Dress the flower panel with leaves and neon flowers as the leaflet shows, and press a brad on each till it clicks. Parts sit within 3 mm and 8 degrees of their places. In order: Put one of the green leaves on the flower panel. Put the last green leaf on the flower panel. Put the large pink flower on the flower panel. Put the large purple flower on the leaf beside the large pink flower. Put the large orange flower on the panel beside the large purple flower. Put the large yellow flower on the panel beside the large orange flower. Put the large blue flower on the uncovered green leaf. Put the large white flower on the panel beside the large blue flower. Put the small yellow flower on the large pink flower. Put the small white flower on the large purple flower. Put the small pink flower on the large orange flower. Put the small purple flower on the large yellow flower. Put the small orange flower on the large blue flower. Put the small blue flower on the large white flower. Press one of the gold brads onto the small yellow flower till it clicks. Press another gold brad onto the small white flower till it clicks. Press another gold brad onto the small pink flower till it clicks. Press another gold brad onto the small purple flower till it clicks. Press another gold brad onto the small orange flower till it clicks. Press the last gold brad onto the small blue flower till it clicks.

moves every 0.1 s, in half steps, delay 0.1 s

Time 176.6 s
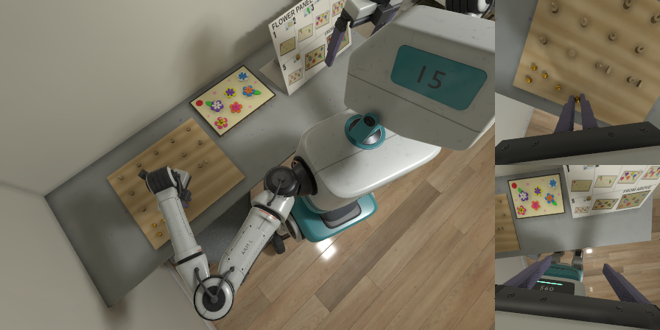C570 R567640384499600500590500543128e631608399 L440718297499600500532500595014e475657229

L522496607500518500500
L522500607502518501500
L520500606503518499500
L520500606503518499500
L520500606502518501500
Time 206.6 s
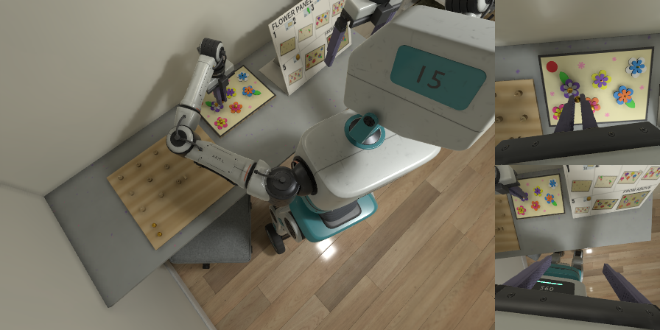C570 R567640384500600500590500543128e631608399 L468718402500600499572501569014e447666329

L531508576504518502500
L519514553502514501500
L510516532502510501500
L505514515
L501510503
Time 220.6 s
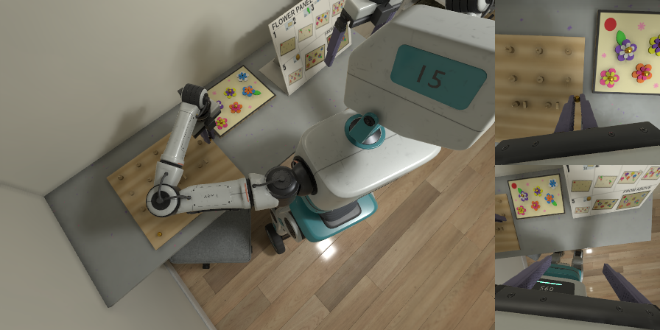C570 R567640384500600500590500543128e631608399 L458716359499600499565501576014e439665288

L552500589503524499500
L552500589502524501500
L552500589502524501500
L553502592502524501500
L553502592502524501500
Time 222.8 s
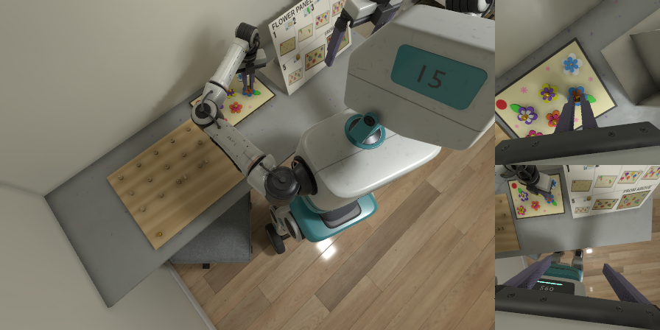C570 R567640384499600500590500543128e631608400 L494721418500600501596500527014e463667351

L500508500
L500508500
L500506500
L500506500
L500506500
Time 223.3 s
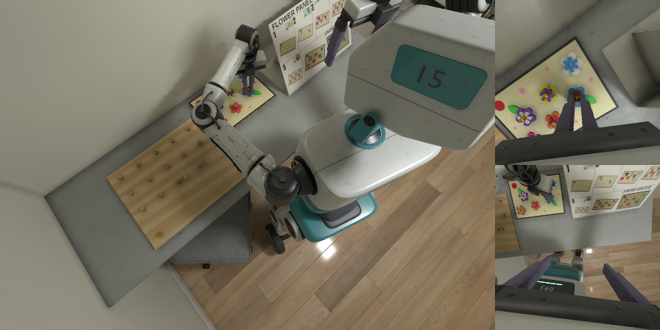C570 R567640384499600500590500543128e631608400 L494723418500600500596500527014e463668351

hold
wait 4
L499506502
L502510501
L502514501
L500518500
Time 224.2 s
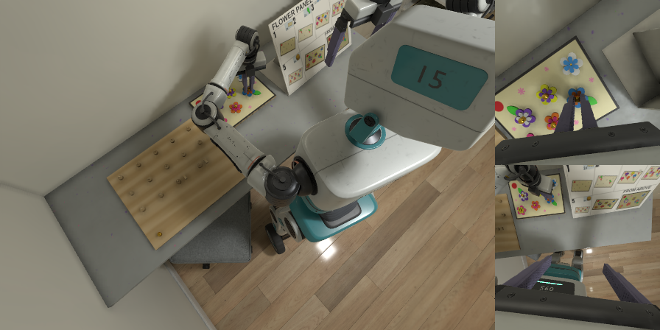C570 R567640384499600500590500543128e631608400 L494723418500600501596500527014e463668351

hold
hold
L502508501
L501502503
hold
hold
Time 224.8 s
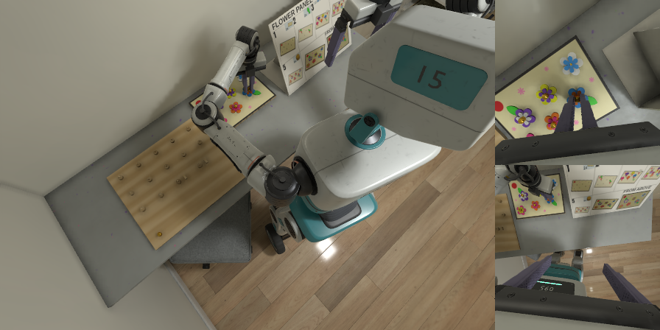C570 R567640384499600500590500543128e631608400 L494724418500600500596500527014e463668351

L501500503502500501509
hold
hold
L502498501501500498509
L501498503501500498509
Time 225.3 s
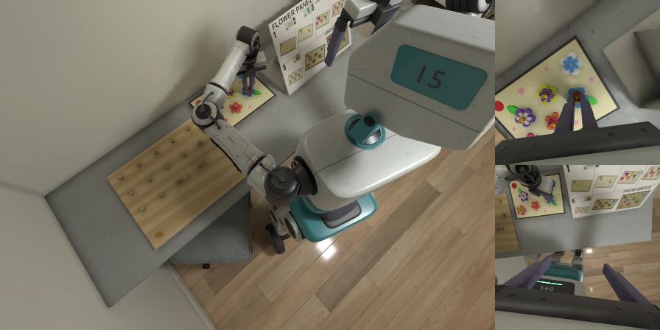C570 R567640384499600500590500543128e631608399 L494724418499600501596501527014e463668351

L501498503500500500509
L501498503500500500509
hold
L502500501500500500509
hold
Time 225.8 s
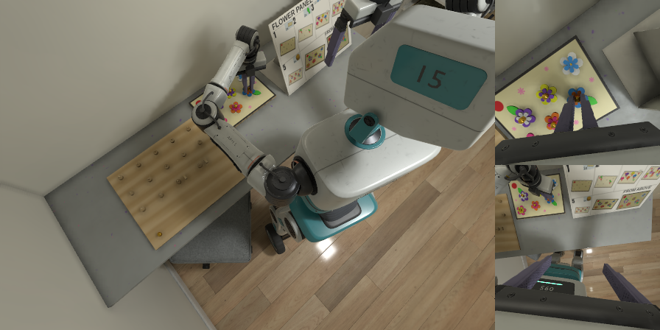C570 R567640384500600500590500543128e631608399 L494724418499600500596501528015e463668351

hold
L502498501
L502496501
hold
L500494500
L500494500503500499509
L500494500
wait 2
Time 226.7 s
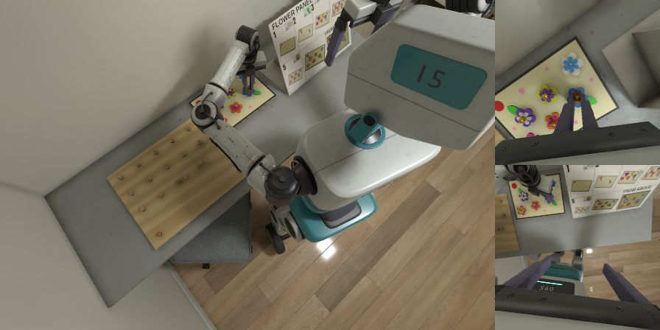C570 R567640384499600500590500543128e631608400 L494723418500600501596500528015e463668350

hold
hold
hold
L500498500500500500514
L500498500500500500511
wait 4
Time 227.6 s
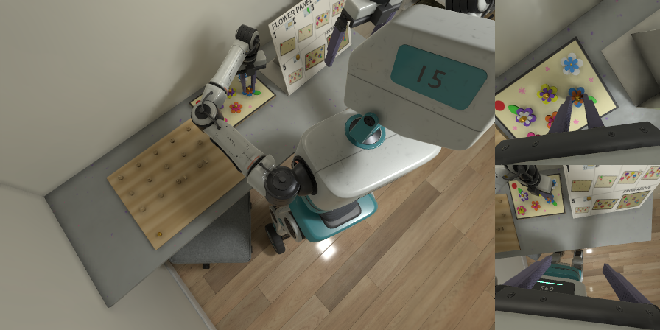C570 R567640384499600500590500543128e631608400 L494722418500600501596500528026e463667351

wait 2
L500484500
L498468495
L486464470500490500500
Re500500500 L475472442500478500500e457476454
L465482418500472500500e441474429
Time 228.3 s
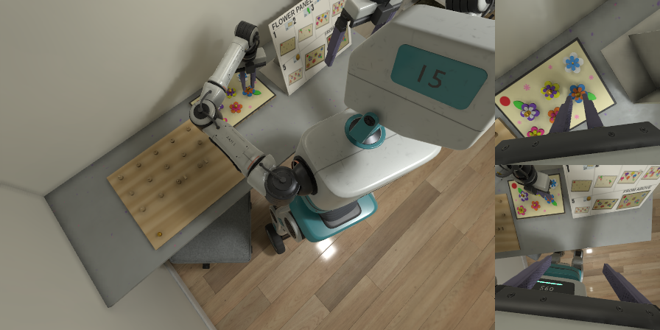C570 R567640384499600500590500543128e631608400 L493717416500600501595500530026e461665349

L465492403498472499500e439488418
L465500398498474499500
L465502397498474499500
L465502397496472498500
L465500397496472498500
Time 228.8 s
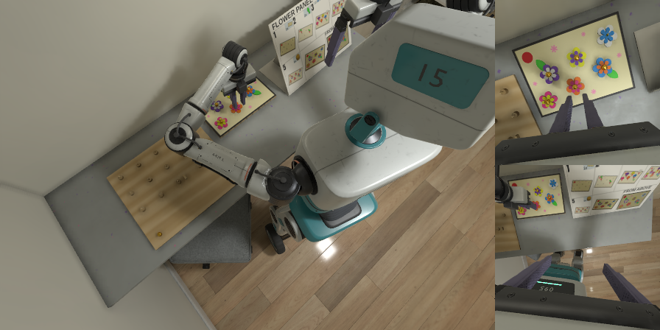C570 R567640384499600500590501543128e631607400 L483715391499600502585500553026e446663327

L464502396498472499500
L464502396498472499500
L464502396496474498500
L463502398498474499500
L460502399498472499500
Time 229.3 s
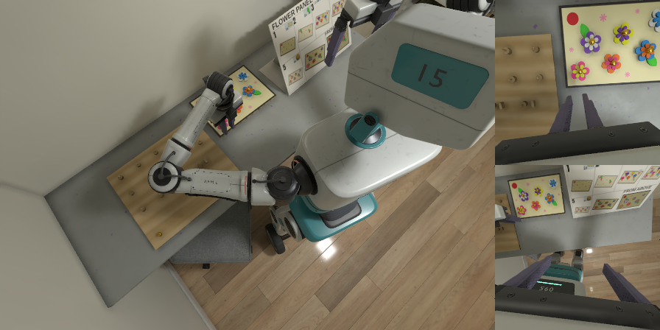C570 R567640384499600500590500543128e631607400 L473715363499600501568499573026e439663298

L457500402498472499500
L454498403496474498500
L452498402497474501500
L450498403497472501500e548498386
L449500405498472499500
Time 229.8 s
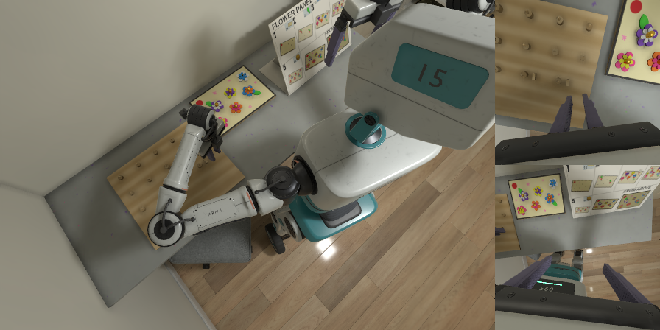C570 R567640384499600500590500543128e631607400 L461715336499600501548499588026e445662264

L446500408498474499500
L442500411497474501500
L440500412497472501500e562498431
L437500413498472499500e556502443
L435500412500474500500e551504456
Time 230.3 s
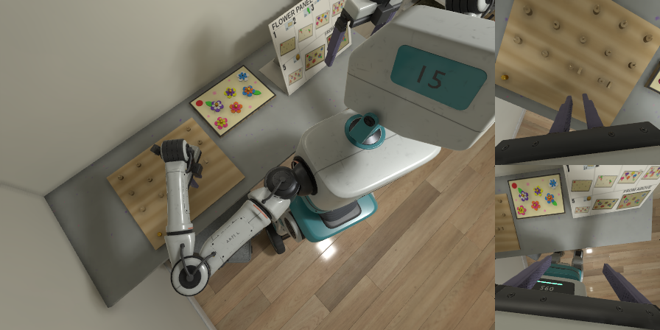C570 R567640384499600500590500543128e631608399 L446715311499600500524500597026e462661239

L435500412499474502500
L437502413497474501500
L437502413497472501500
L436502415499472502500
L438504415499474502500
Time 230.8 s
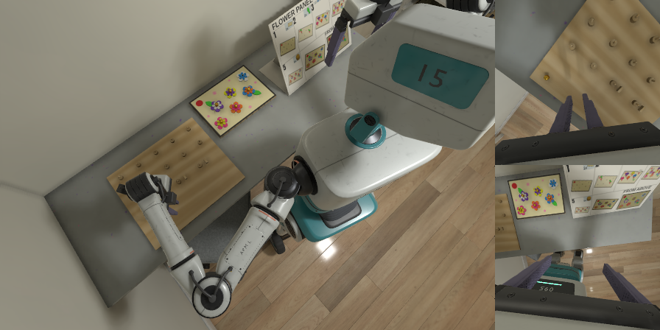C570 R567640384499600500590500543128e631608400 L429715287500600500498500600026e474660229

L445516425497474501500
L457530438497474501500
L473534465499480502500
L489528485499488502500
L497516497499494502500
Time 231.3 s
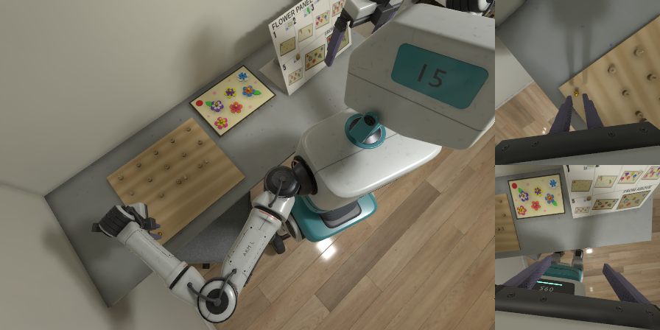C570 R567640384499600500590500543128e631608400 L416721269500600500474500597026e477659227

hold
hold
hold
hold
L501514503
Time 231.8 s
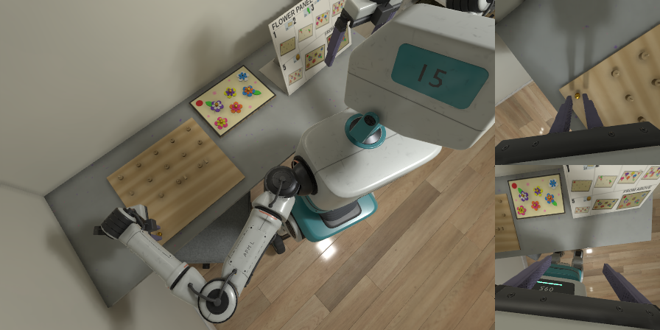C570 R567640384499600500590500543128e631608400 L415722269499600500473500596026e478659227

L501528503
L499526502
L500518500
L500510500
hold
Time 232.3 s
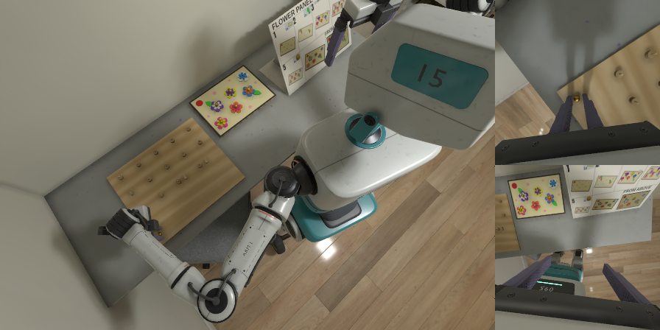C570 R567640384499600500590500543128e631608400 L415728270500600500473500596026e477660227

hold
L500500500500500500482
hold
hold
hold
hold
